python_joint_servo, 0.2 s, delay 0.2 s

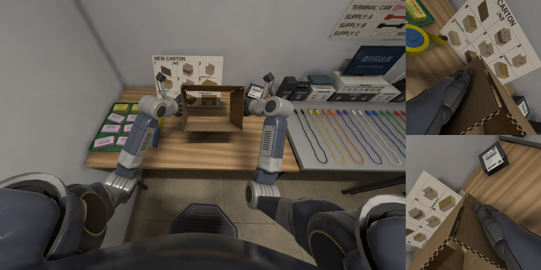R joints -7 27 10 98 26 -83 78, 581 -80 995, 29 90 -32, 67 -43 -61, 29, tips 53 105 75, 27 143 96, 4 153 101, -18 145 97, -40 123 85. L joints 32 31 -47 104 29 -72 110, 574 69 994, 41 -85 -33, -60 -52 61, 30, tips 55 -104 75, 27 -143 97, 5 -154 102, -17 -144 97, -39 -123 85. Torso joints 586. Base. Head 3 56. Camera 104 5 1435, 56 3 -83, 6 -100 0
right.servo_j([-0.117, 0.478, 0.181, 1.715, 0.456, -1.443, 1.369])
right.gripper.move(0.029)
right.move_thumb(0.053, 0.105, 0.075)
right.move_index(0.027, 0.143, 0.096)
right.move_middle(0.004, 0.153, 0.101)
right.move_ring(-0.018, 0.145, 0.097)
right.move_little(-0.040, 0.123, 0.085)
left.servo_j([0.560, 0.549, -0.827, 1.807, 0.498, -1.251, 1.928])
left.gripper.move(0.030)
left.move_thumb(0.055, -0.104, 0.075)
left.move_index(0.027, -0.143, 0.097)
left.move_middle(0.005, -0.154, 0.102)
left.move_ring(-0.017, -0.144, 0.097)
left.move_little(-0.039, -0.123, 0.085)
torso.move(0.586)
base.move(0.000, 0.000, 0.000)
head.move(0.060, 0.978)

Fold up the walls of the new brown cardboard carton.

right.servo_j([-0.071, 0.859, 0.145, 1.316, 0.389, -1.838, 1.510])
right.gripper.move(0.030)
right.move_thumb(0.055, 0.103, 0.077)
right.move_middle(0.004, 0.152, 0.103)
right.move_ring(-0.017, 0.144, 0.098)
right.move_little(-0.039, 0.121, 0.086)
left.servo_j([0.367, 0.889, -0.702, 1.487, 0.793, -1.589, 2.135])
left.gripper.move(0.028)
left.move_thumb(0.057, -0.103, 0.076)
left.move_index(0.027, -0.141, 0.100)
left.move_middle(0.006, -0.151, 0.104)
left.move_ring(-0.017, -0.143, 0.100)
